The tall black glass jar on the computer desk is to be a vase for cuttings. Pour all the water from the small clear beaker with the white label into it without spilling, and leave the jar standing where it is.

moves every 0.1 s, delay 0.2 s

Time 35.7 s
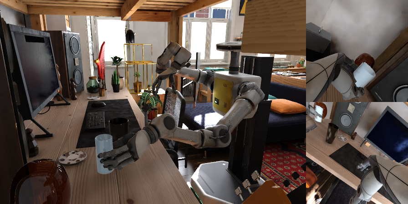C516 R520569542500600500403500477104t509490633i525612635m507613635r489613631e522540629 L463585397404528491490500600043t514480634i525422635m506421635r489421631e576605475

L496518491499499500500t502475494
L497517494t502475494
L498517496t502475494
L499513497500499500500t502475494
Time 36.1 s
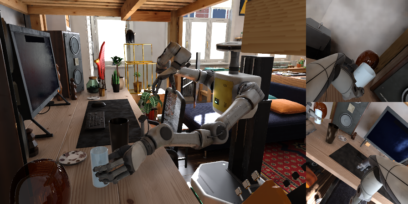C516 R520569542500600500403500477104t509490633i525612635m507613635r489613631e522540629 L460594392405528490489500599043t514480634i525422635m506421635r489421631e573601476

L500511498t502475494
L501509500t502475494
L502508501t502475494
L502505501t502475494
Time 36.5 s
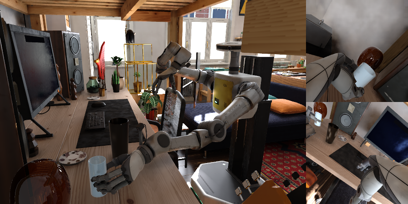C516 R520569542500600500403500477104t509490633i525612635m507613635r489613631e522540629 L459600390405528489489500599043t514480634i525422635m506421635r489421631e571599478

L502503501t502475494
L502501502t502475494
Lt502475494
L503499502t502475495
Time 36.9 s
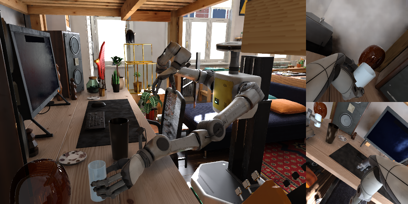C516 R520569542500600500403500477104t509490633i525612635m507613635r489613631e522540629 L459603390405528489489500599043t514480634i525422635m506421635r489421631e570599478

Lt502475495
Lt502475494
Lt502475494
Lt502475494
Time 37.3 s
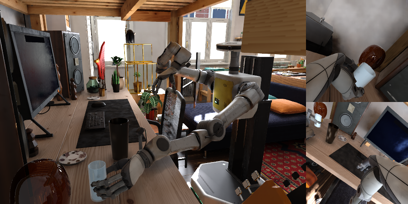C516 R520569542500600500403500477104t509490633i525612635m507613635r489613631e522540629 L459603390405528489489500599043t513480634i525422635m506421635r489421631e570598478

Lt502475494
Lt502475494
Lt502475494
Lt502475495
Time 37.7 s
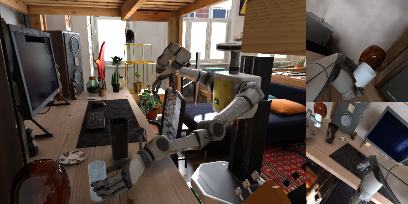C516 R520569542500600500403500477104t509490633i525612635m507613635r489613631e522540629 L459603390405528489489500599043t514480634i525422635m506421635r489421631e570598478

Lt501486498i499508499m500505499r500502500
Lt500499500i500501500m500501500r500501500
Lt500501500i500499500m500499500r500499500
hold
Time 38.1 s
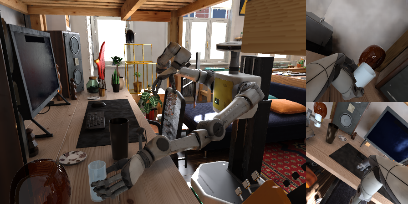C516 R520569542500600500403500477104t509490633i525612635m507613635r489613631e522540629 L459603390405528489489500599043t513481634i525422636m506421635r489421631e570598478

Li500499500m500499500r500498500
Lt500500499i500499500m500499500
Lt499504500i500495500m500495500r500495500
Lt499507500i500491500m500492500r500492500
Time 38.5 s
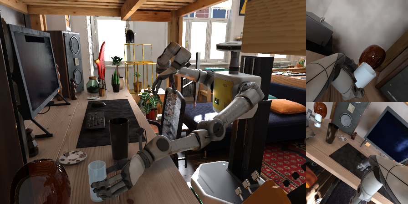C516 R520569542500600500403500477104t509490633i525612635m507613635r489613631e522540629 L459603390405528489488500599047t513483634i525420636m507420635r489420631e570598478

Lt499509500i500489500m500490500r500489500
Lt499509500i499489500m500489500r500489500
Lt499509500i499490500m500489500r500489500
Lt498510500i500490500m500489500r500489500
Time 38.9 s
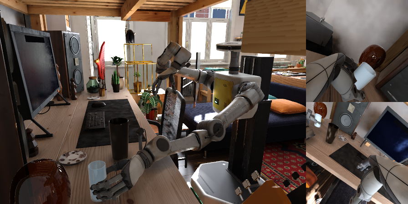C516 R520569542500600500403500477104t509490633i525612635m507613635r489613631e522540629 L459603390405528489488500599064t512490634i525409636m507410635r489409631e570599478

Lt499506500
hold
hold
hold
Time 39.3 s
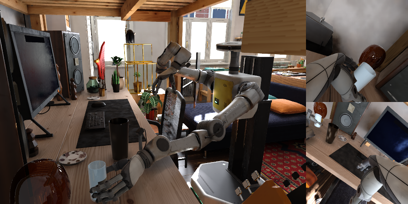C516 R520569542500600500403500477104t509490633i525612635m507613635r489613631e522540629 L459603390405528489488500599087t510501634i525398636m507398635r489397632e570599478

hold
hold
L504497503
hold
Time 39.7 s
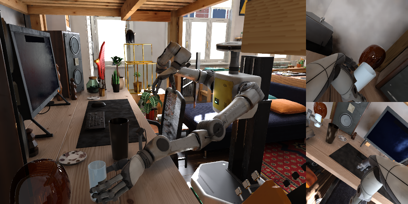C516 R520569542500600500403500477104t509490633i525612635m507613635r489613631e522540629 L459603390405528489488500599087t510501634i525398636m507398635r489397632e570599478

hold
hold
L505496503
L509495503
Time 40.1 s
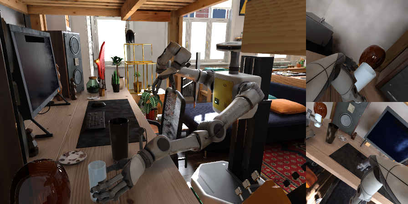C516 R520569542500600500403500477104t509490633i525612635m507613635r489613631e522540629 L459603390405528489488500599087t510501634i525398636m507398635r489397632e571600478

L514493503e514516493
L519491503e518519491
L523490503e521520490
L524488504e521518491
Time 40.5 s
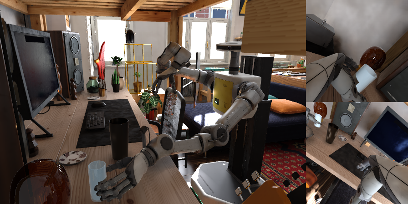C516 R520569542500600500403501477104t509490633i525612635m507613635r489613631e522540629 L463602391405528489488500599087t510501634i525398636m507398635r489397632e574604477

L524488505e521516491
L525489504
L525489504
L525489504
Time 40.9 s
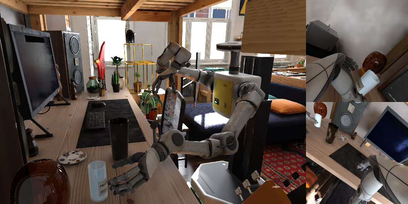C516 R520569542500600500403501477104t509490633i525612635m507613635r489613631e522540629 L472598392405528489488500599087t510501634i525398636m507398635r489397632e584613472

L525488504
L525488504
L524488504
L524488503e519505491
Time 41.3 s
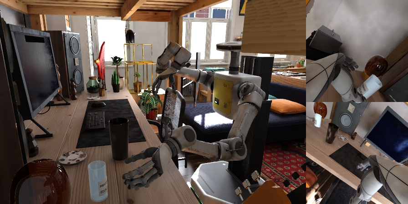C516 R520569542501600500403501477104t509490633i525612635m507613635r489613631e522540629 L483594393405528489488500599087t510501634i525398636m507398635r489397632e593619469

L523489503e518504491
L520490503e515503494
L514493503e510502497
L509495502
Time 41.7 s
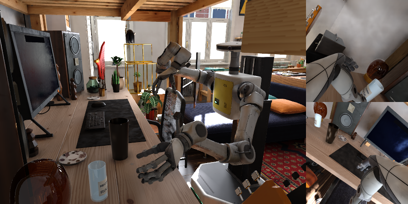C516 R520569542500600500403500477104t509490633i525612635m507613635r489613631e522541629 L492590394405528489488500599087t510501634i525398636m507398635r489397632e601622466

L505497501
hold
hold
hold
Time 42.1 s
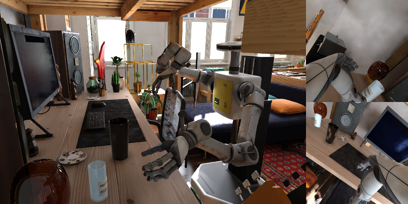C516 R520569542500600500403500477104t509490633i525612635m507613635r489613631e522540629 L495589394405528489488500599087t510501634i525398636m507398635r489397632e604623465

hold
hold
L499499500
hold
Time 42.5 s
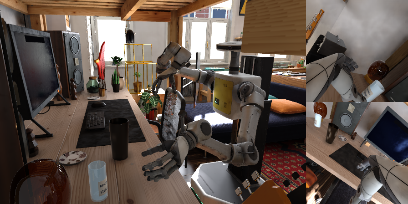C516 R520569542500600500403500477104t509490633i525612635m507613635r489613631e522540629 L495589394405528489488500599087t510501634i525398636m507398635r489397632e605623465

hold
hold
hold
hold
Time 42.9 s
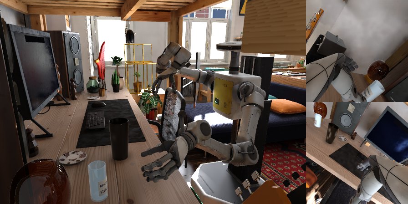C516 R520569542500600500403500477104t509490633i525612635m507613635r489613631e522540629 L495589394405528489489500599087t510501634i525398636m507398635r489397632e604622465

hold
hold
hold
hold
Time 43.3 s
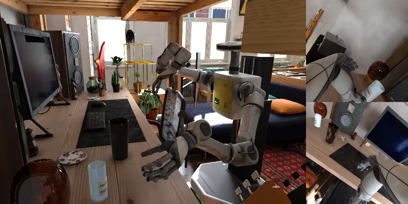C516 R520569542500600500403500477104t509490633i525612635m507613635r489613631e522540629 L495589394405528489488500599087t510501634i525398636m507398635r489397632e604622465

hold
hold
hold
hold
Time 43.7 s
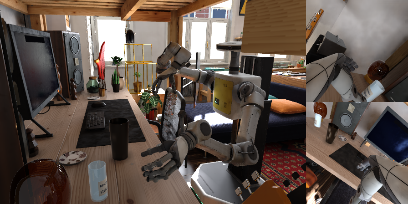C516 R520569542500600500403500477104t509490633i525612635m507613635r489613631e522540629 L495589394405528489488500599087t510501634i525398636m507398635r489397632e604622465

hold
hold
hold
hold
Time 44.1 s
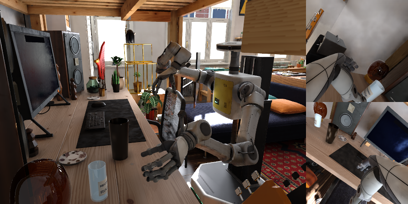C516 R520569542500600500403500477104t509490633i525612635m507613635r489613631e522540629 L495589394405528489488500599087t510501634i525398636m507398635r489397632e604622465

done
